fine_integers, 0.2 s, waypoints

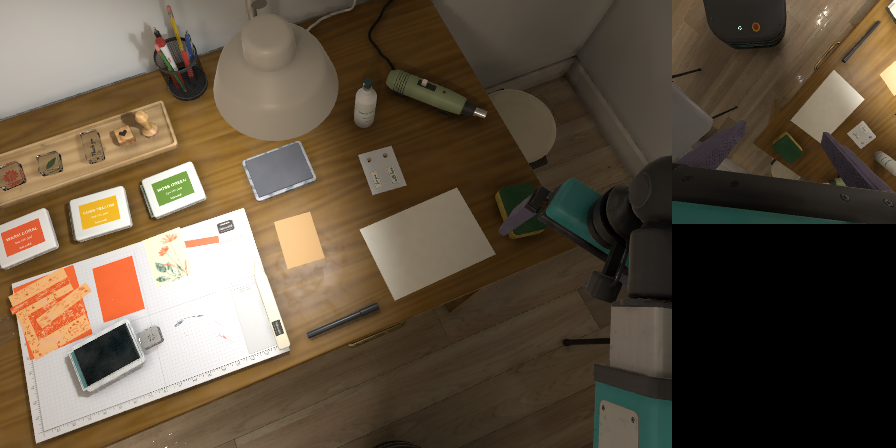R 599 161 214, 7 4 -100, 22 97 6, 128. Camera 295 370 900, 31 12 -94, 38 -92 1
59859,16088,21355,3355,30533,756,12800

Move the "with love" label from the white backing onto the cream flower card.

61230,18046,20435,5680,29743,1571,12800
